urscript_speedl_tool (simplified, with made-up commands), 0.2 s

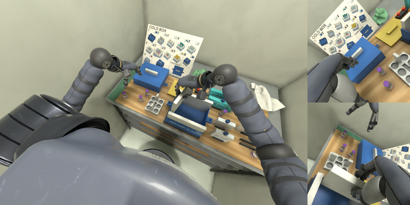R 141 464 312, -2 100 -2, -76 0 65, 13, tips 15 30 124, 24 57 126, 6 58 125, -10 43 56, -22 42 51. L -115 459 408, 0 100 0, -60 0 -80, 96, tips 15 12 123, 21 -106 124, 4 -106 125, -13 -107 122, -28 -104 102. Base. Camera 683, 0 87 50, 100 0 0

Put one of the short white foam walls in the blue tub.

right: speedl(in_tool([0.010, 0.033, 0.022, 0.00, 0.03, -0.62]), a=5)
right: rq_move(255)
right: set_thumb([0.000, 0.000, 0.000])
right: set_index([0.000, 0.000, 0.000])
right: set_middle([0.000, 0.000, 0.000])
right: set_ring([0.000, 0.000, 0.000])
right: set_little([0.000, 0.000, 0.000])
left: speedl(in_tool([0.000, 0.000, 0.000, 0.00, 0.00, 0.00]), a=5)
left: rq_move(0)
left: set_thumb([0.000, 0.000, 0.000])
left: set_index([0.000, 0.000, 0.000])
left: set_middle([0.000, 0.000, 0.000])
left: set_ring([0.000, 0.000, 0.000])
left: set_little([0.000, 0.000, 0.000])
set_base([0.000, 0.000, 0.00])
